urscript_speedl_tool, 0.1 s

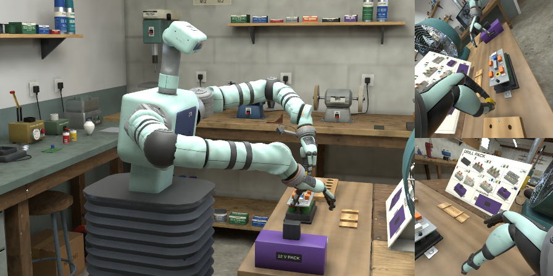R 282 444 1406, 7 86 50, 99 0 -14, 81, tips 13 -10 103, 18 89 104, 3 90 105. L 331 436 1735, 0 100 0, -24 0 97, 3, tips 13 -27 104, 13 -49 105, 6 -37 53. Base. Camera 542, 0 18 98, 100 0 0

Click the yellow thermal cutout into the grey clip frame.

speedl(in_tool([-0.006, 0.002, 0.000, 0.00, 0.00, 0.00]), a=5) # right
rq_move(0) # right
set_thumb([0.000, 0.000, 0.000]) # right
set_index([0.000, 0.000, 0.000]) # right
set_middle([0.000, 0.000, 0.000]) # right
speedl(in_tool([0.091, -0.149, -0.008, 0.00, 0.00, 0.00]), a=5) # left
rq_move(255) # left
set_thumb([0.000, 0.000, 0.000]) # left
set_index([0.000, 0.000, 0.000]) # left
set_middle([0.000, 0.000, 0.000]) # left
set_base([0.000, 0.000, 0.00])
